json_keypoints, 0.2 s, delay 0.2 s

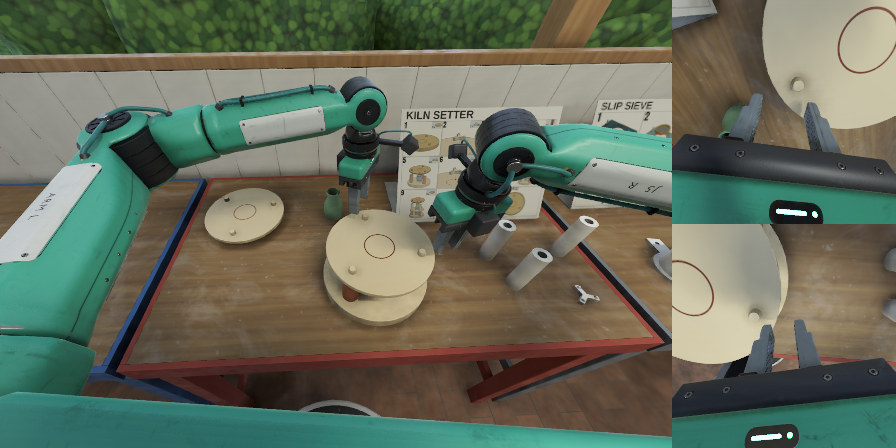R 445 -190 976, 4 4 -100, 33 -94 -3, 24. L 563 -25 970, -5 -5 -100, -93 36 3, 48. Base. Camera 135 4 1346, 68 4 -73, 6 -100 0
{"right": {"points": [440.4, -195.0, 1095.4, 437.7, -169.1, 976.2, 452.1, -210.3, 975.0]}, "left": {"points": [569.2, -19.5, 1090.2, 531.8, -12.6, 971.4, 595.1, -37.4, 969.5]}, "base": [0.0, 0.0, 0.000]}

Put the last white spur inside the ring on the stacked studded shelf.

{"right": {"points": [435.1, -290.4, 1096.1, 444.8, -268.1, 976.5, 434.3, -310.5, 975.8]}, "left": {"points": [645.6, 25.9, 1076.6, 610.6, 38.2, 956.7, 679.3, 11.5, 956.6]}, "base": [0.1, 0.0, 0.000]}
